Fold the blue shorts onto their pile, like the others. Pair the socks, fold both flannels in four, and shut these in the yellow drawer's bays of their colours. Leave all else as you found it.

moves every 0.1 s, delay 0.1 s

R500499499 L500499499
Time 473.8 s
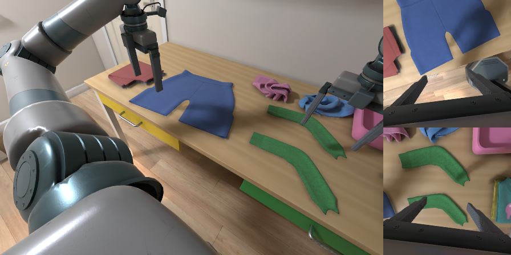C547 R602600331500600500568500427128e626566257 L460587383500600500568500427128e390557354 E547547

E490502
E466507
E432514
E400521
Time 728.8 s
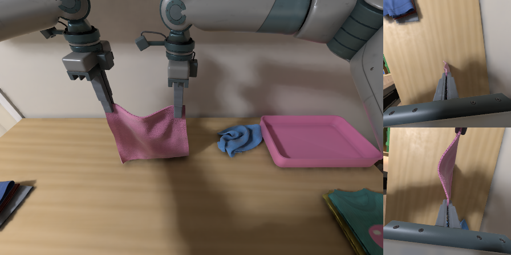C542 R489583352493600498497501600003e576517331 L439578352497600502506499600003e370527308 E500542

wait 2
R503500492500501499500 L499501492500499499500
R505501484501501498500 L496502485500498499500
R507502475501501497500 L493504476500497499500
R507503470501501497500 L492506470499497499500
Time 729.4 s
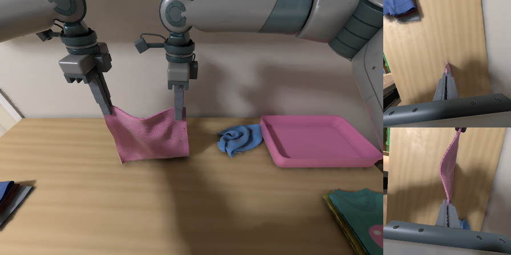C542 R490584347495600499498501600003e577516330 L437579348498600502504498600003e367528305 E500542

R508505468501502496500 L493509467498497498500
R507507467500502496500 L494512467498497498500
R505509467e498496498 L495513467497497499500
R503511467497501498500e498499499 L497515467497498499500
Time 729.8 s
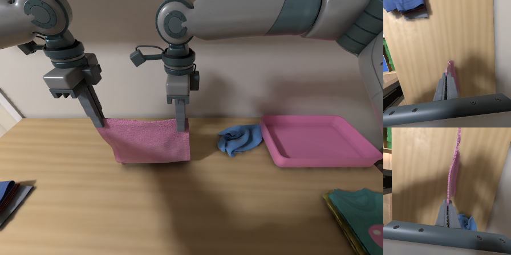C542 R492586336499600500500500600003e578514329 L435583337500600500501500600003e361531300 E500542

R502514468496500499500 L499516467496499500500
R501517468496500500500 L500517467496500500500
R501519468496500500500 L501519468495500500500
R501521469495500500500 L502521469495500500500
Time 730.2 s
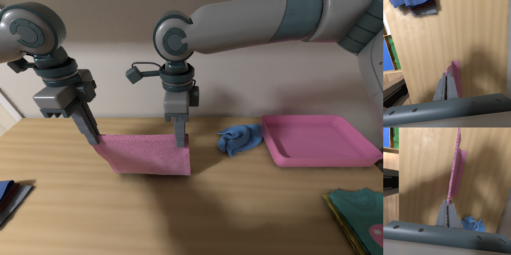C542 R492593324500600496500504600003e577515330 L435590324500600495500505600003e357534296 E500542

R502522469495500500500 L502521470495500500500
R502522470494500500500 L501521470494500500500
R502521470493500500500e497514506 L501521469493500500500e496508497
R502521469492501500500 L500521469492500500500
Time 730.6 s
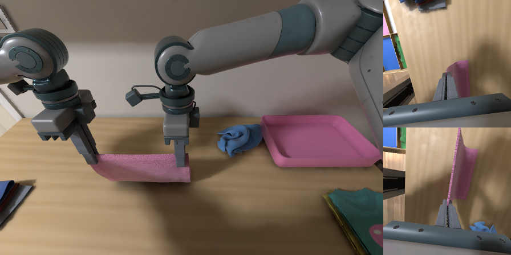C542 R493600315500599490500510599003e576519332 L435597315501599489500511599003e355538295 E500542

R502521469492500500500 L501521469492500500500
R502521469492500500500 L501521470492500500500
R501520472492500500500 L501520472492500501500
R501518476493500500500 L500518475493500501500
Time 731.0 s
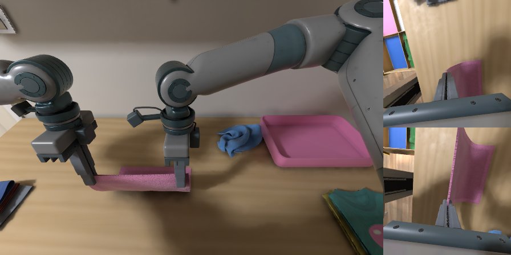C542 R493607305500598480500520598003e575525334 L435605305500598480500520598003e354541294 E500542

R501515481494500500500 L501515480494500500500
R501510485496500500500 L501510486496500500500
R500506490 L501506491
hold
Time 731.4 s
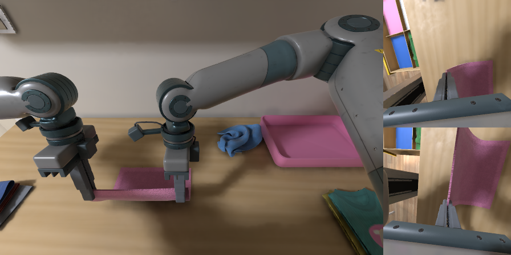C542 R493612299500597475500525597003e573530335 L435609299500597475500525597003e353544294 E500542

hold
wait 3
R502499500 L502499500
hold
hold
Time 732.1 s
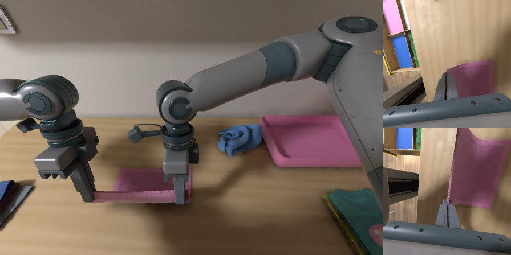C542 R493612299500597475500525597003e573530335 L435610299500597474500526597003e354544295 E500542

R502500499
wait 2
R501499499
R501499502498500500500 L501499502498500500500
R501500507496500500500 L501500506496500500500
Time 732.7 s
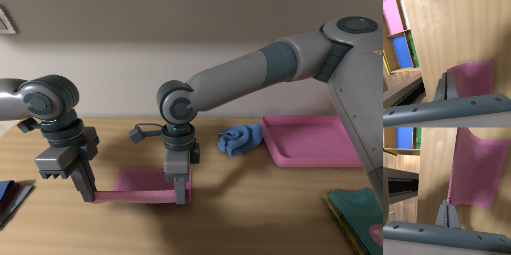C542 R493612299500597474500526597003e574530336 L435610300500597474500526597003e354544295 E500542

R501501513492500500500 L502501513492500500500
R502502518489500500500 L502503520489500500500
R502503521487500500500e508523503 L502504524488500501500
R501505522487500500500 L501505525487500501500
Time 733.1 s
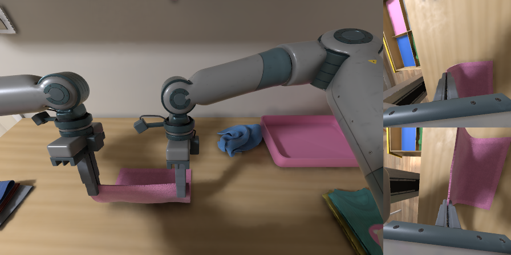C542 R493613305500593463500537593003e577537337 L436611306501593463500537593003e357546299 E500542

R501507522487500500500 L501506524487500500500
R501508521487500500500 L502507523488500500500
R502509520488500501500 L502509522489500500500e518507520
R502510519490500500500 L502511522490500501500e520505521
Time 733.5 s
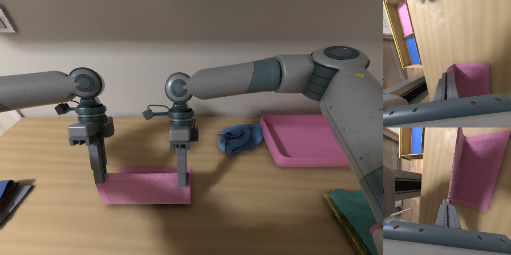C542 R493615314500585447500553585003e577546338 L436613315501585447500553585003e363549306 E500542

R502512518491500500500 L502513522490500500500e520501520
R502514518491500500500 L502515522491500500500e521502520
R502516517491500500500 L501517520491500500500e522506520
R502518517491500500500 L501518520491500501500e522514520
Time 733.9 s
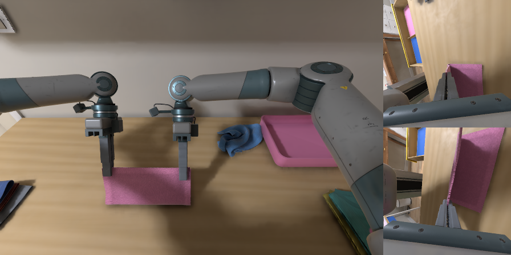C542 R494621321500578437500563578003e575554338 L436619323501578437500563578003e370550313 E500542

R502518516491500500500 L501519518491500501500e522518519
R502518515491500500500 L501520517492501500500e521518517
R502520513492500500500 L501522515493501500500e522514516
R501519512493500500500 L501521515493500500500e524510517
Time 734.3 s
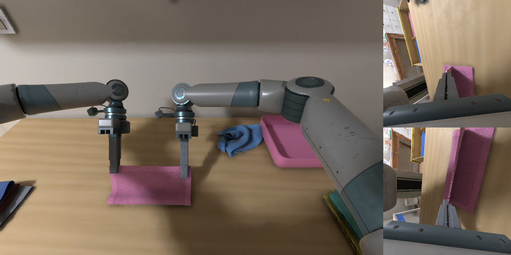C542 R494627326500571430500570571003e570563339 L436626329501571430501570571003e377556319 E500542

R501518511494500500500 L501521514494500501500e524509516
R501518509494500500500 L501520511494500501500e522513514
R501515507495500500500 L500518508496501500500e518514511
R501512505496500500500 L500514506497500500500e514512508
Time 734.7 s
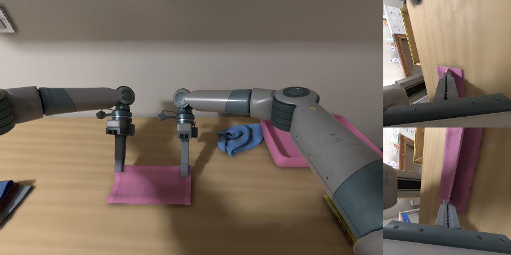C542 R494633330500565424500576565003e566569338 L436633333500565424500576565003e384559323 E500542

R501507503 L500508503498500500500
L500504501
hold
hold
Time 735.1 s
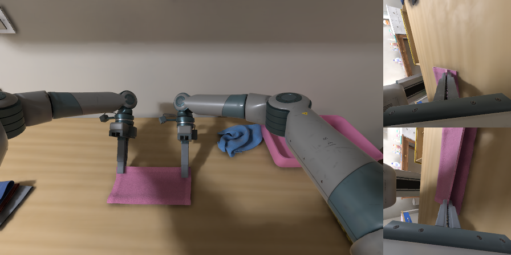C542 R494636331500564423500577564003e564572338 L436636335501564423500577564003e386562324 E500542

hold
R501498498500500500514 L501498498500500500515
R501497497500500500509 L501497498500500500509
R501497497 L501496497
R501497497500500500503 L501496497500500500506
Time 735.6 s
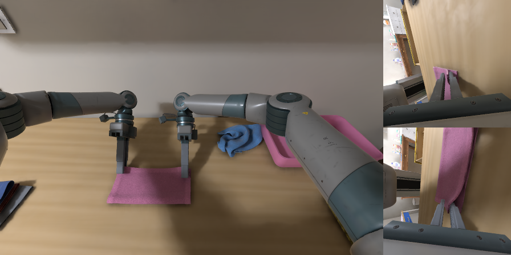C542 R494636330500564423500577564012e564572338 L436636334501564423500577564012e385562324 E500542

R501496497 L501496497
R500496497 L501497497
hold
L501498498
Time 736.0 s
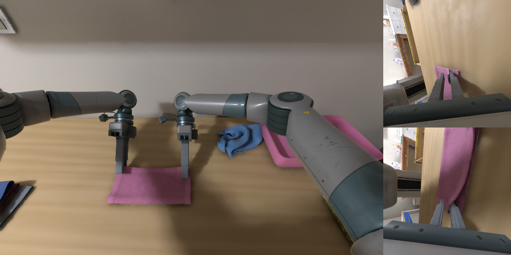C542 R494635330500564423500577564018e565571338 L436635334501564423501577564018e385561324 E500542

R501499499
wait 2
R500495505 L500495505
R499490511 L499490512
R499484517 L499485519
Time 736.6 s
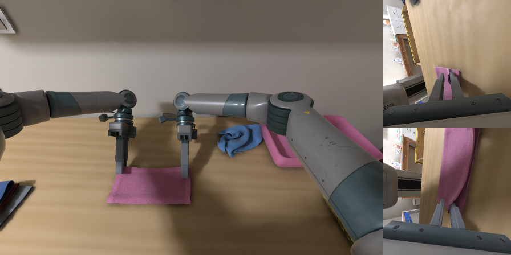C542 R494634331500564423500577564018e564570338 L436634335501564423500577564018e386561324 E500542

R501481521 L499482523
R503480523502500500500 L501480523e521483512
R505480522503500501503 L502479520502501500504e520480511
R507481522508500500500e497480502 L503480516505503499500
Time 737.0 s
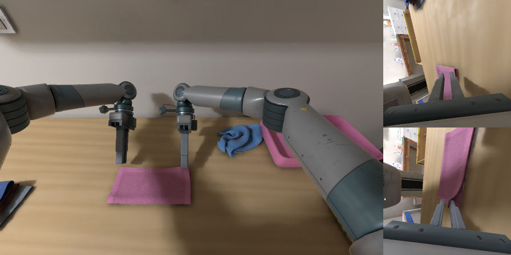C542 R494628338500565424500576565018e561567339 L436629343501564423501577564018e391556327 E500542

R509483522512500500503e504476502 L503482514508505497503
R511482522515499500500e510471501 L504482513509506496500
R513483521515500500503e514474500 L505483512509507496503
R516483521516500500500e518474499 L507482512510507496500
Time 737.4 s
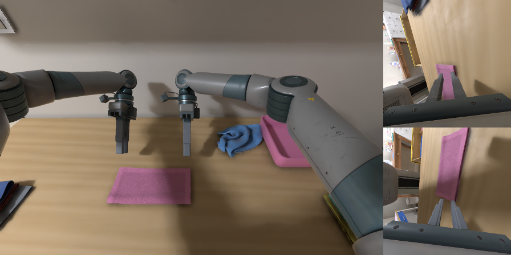C542 R497621346500575434500566575027e564556339 L437622348499571429507571570028e392549327 E500542

R519483521516500500503e521475498 L508482511510506495503
R522483519516500500500e524475497 L509483510510506495500
R524481517515500500503e527475495 L509483509509506495503
R526483516515500500500e530476493 L510484507509506496500
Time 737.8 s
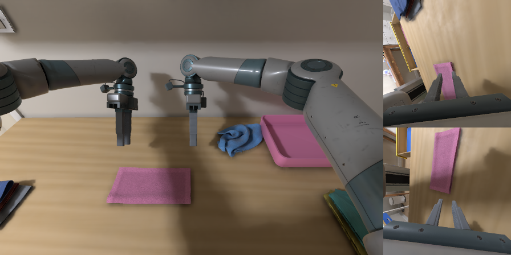C542 R503616354500586449500551586033e573547338 L439616352498579438517561577034e391544326 E500542

R528483515515500500503 L510483506510506496503
R531483514516500500500 L511483505510506495500
R533483513516500500503 L513483504510506495500
R534485511514500500500 L513485503508506496500
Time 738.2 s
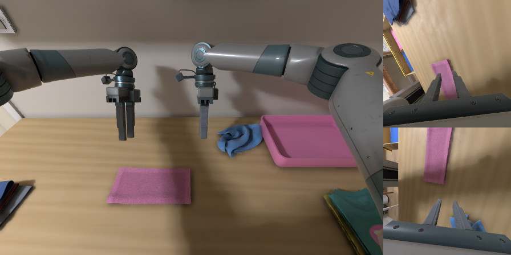C542 R515610360500595469500531595039e586539334 L443610355498586449527549583037e389539325 E500542

R532487509512500500500 L513487502508505496503
R526490506509500500500e526489489 L511490501506504497500
R519492503507500500500 L508493500504503498500
R511495501504500500500
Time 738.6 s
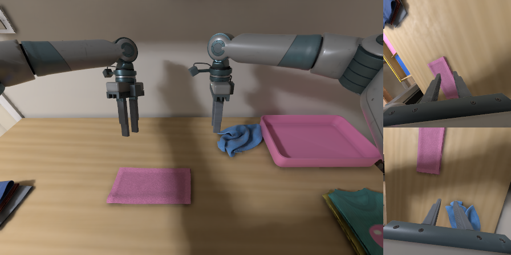C542 R523606363500598480500520598039e596534330 L447607356499590456533542585040e388537324 E500542

R505497500 L502497499501501499500
hold
hold
hold
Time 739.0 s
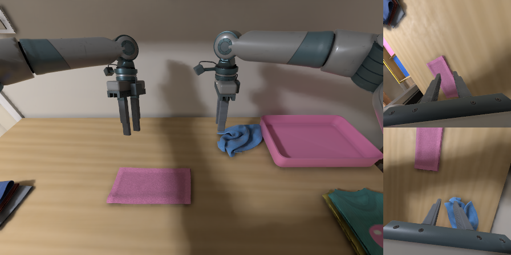C542 R525605363500599483500517599039e598534330 L448606356499590457535540585040e388536324 E500542

hold
hold
L500499498
hold
hold
L500499499
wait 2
R500499503501503500500
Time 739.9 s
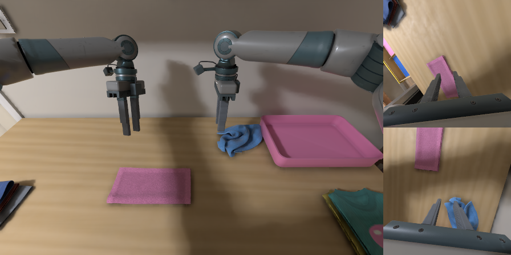C542 R525605363500599483500517599039e598534330 L447606356500590457535540585040e388536324 E500542

R501500507502507499500
R502500513503512499500
R503501517504515499500
R504502519504516499500
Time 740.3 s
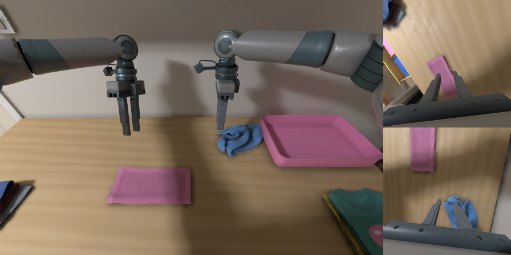C542 R526606368499599486515514598039e598534330 L447606356500590457535540585040e388536324 E500542

R505504519504517499500
R504505518504517498500
R504506517504518498500e495499502
R504507516504517498500
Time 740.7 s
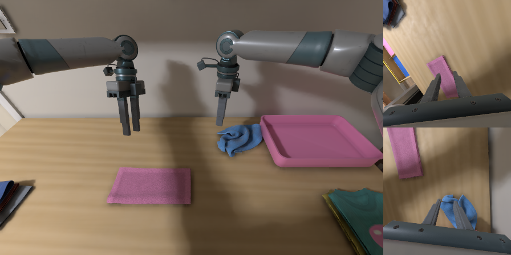C542 R527608375499600491536509593039e597534330 L447606356500590457535540585040e388537324 E500542

R504508516505517499500
R505510515505517499500
R504510514505518499500
R505511512504518498500
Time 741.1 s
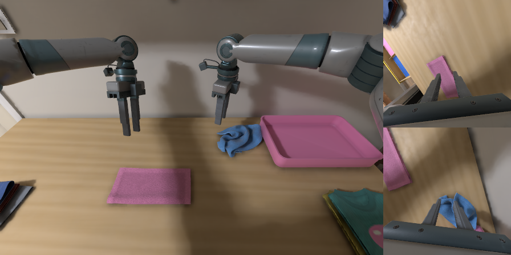C542 R529612380499600496553504585039e597535330 L447606356499590457535540585040e388537324 E500542

R504513511504517498500
R505517510503516499500
R504521509502514500500e496510503
R505526507501512500500
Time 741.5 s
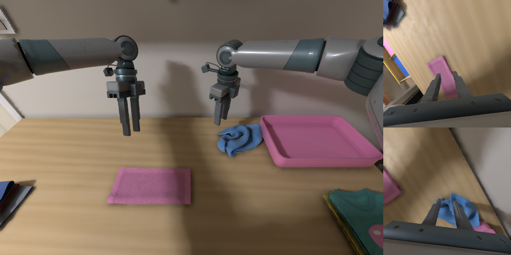C542 R530617384500600500569500573039e596537331 L447606356500590457535540585040e388536324 E500542

R504528505501510500500
R503524503501508500500
R503518501500506500500
R503510500
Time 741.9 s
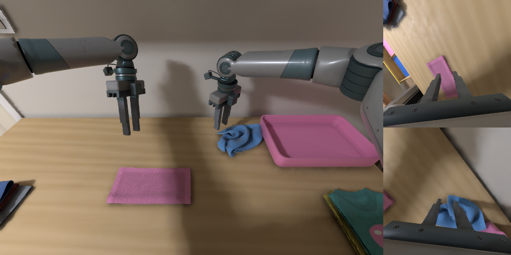C542 R531626386500600500576500565039e596541332 L447606356500590457535540585040e388536324 E500542

hold
hold
hold
R500503500
R500508501501501500500
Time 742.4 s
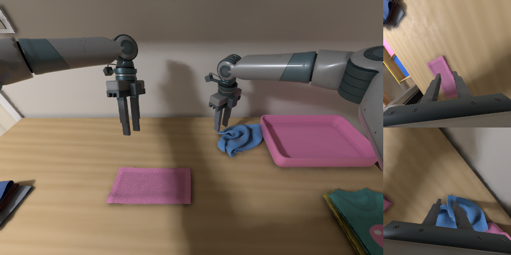C542 R532627386500600500577500564039e596542332 L447606356500590457535540585040e388536324 E500542

R499515502501502500500
R499518503500503500500
R499519503500503500500
R499517503e492510504
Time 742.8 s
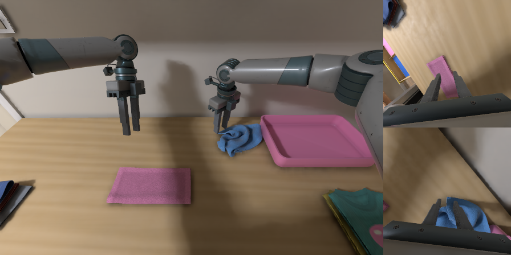C542 R531633387500600500578500562039e594546333 L447606356500590457535540585040e388536324 E500542

R500514501501502500500
R500510500
hold
hold
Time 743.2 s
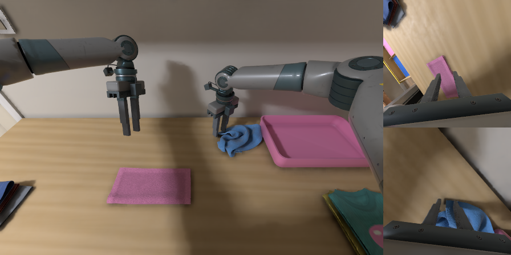C542 R531638388500600500580500560039e593548333 L447606356499590457535540585040e388536324 E500542

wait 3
R501500499
R500501499
R500502499
R500502499
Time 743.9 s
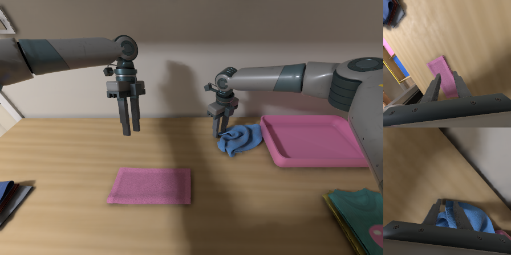C542 R531639388500600501580500560039e593548333 L447606356500590457535540585040e388536324 E500542

hold
R501501499
R500501499
R500502499
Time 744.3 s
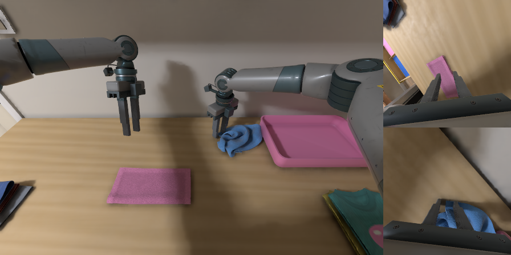C542 R531640388500600501580500560039e593548334 L447606356500590457535540585040e388536324 E500542

R500502499
hold
hold
R501501500500500500493
R502501500
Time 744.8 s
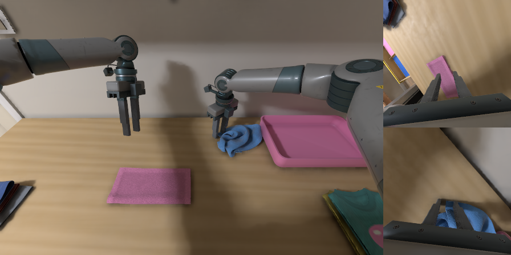C542 R531640388500600501580499560039e593549334 L447606356500590457535540585040e388536324 E500542

R503501501500500500485
hold
R503501500500500500490
R503501501500500500490
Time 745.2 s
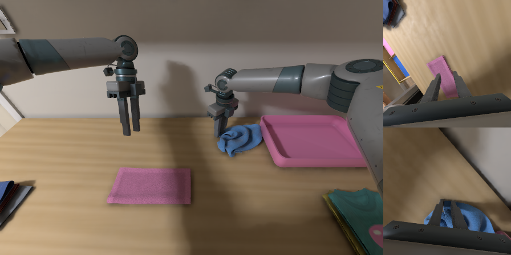C542 R532640389501600501580499560015e593549334 L447606356500590457535540585040e388537324 E500542

R503501501499500500493
R503501501499500500493
R503501500
R503501500
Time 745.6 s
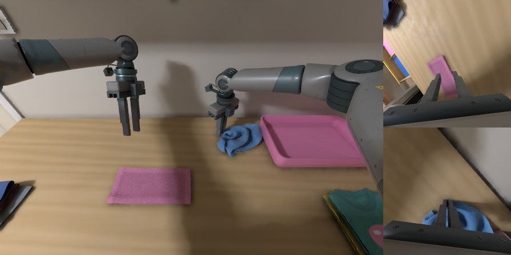C542 R533640389501600500580499560006e593549334 L447606356500590457535540585040e388537324 E500542

R503501500
R503501500500500500490
hold
hold
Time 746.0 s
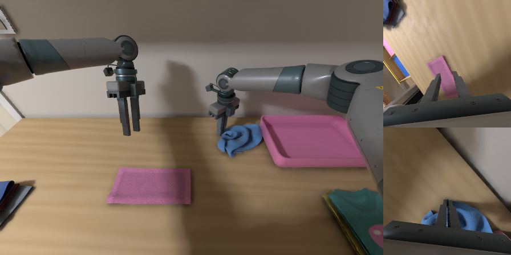C542 R533640390501600500580500560004e594549334 L447606356500590457535540585040e388537324 E500542

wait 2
R502496499501501501500
R503492498
R504485498502502502500
R505479497503503503500
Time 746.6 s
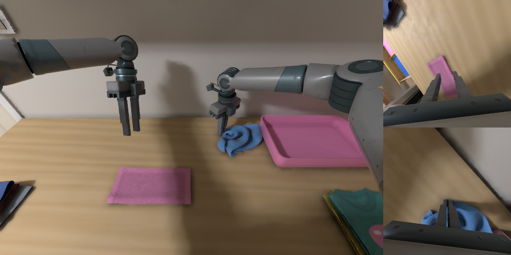C542 R534639390500600501580500560004e596548333 L447606356500590457535540585040e388536324 E500542

R505476497504504503500
R506475497504504503500
R505476496505506503500
R504475496506507503500e516485491
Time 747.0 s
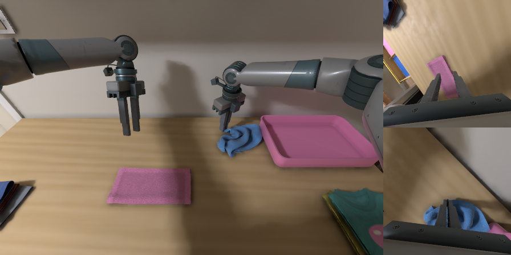C542 R536631389496600506583500556004e602544330 L447606356500590457535540585040e388536324 E500542

R503476494506508504500e516484490
R503475494507509504500e516485490
R503476493507509504500
R503475492507509504500
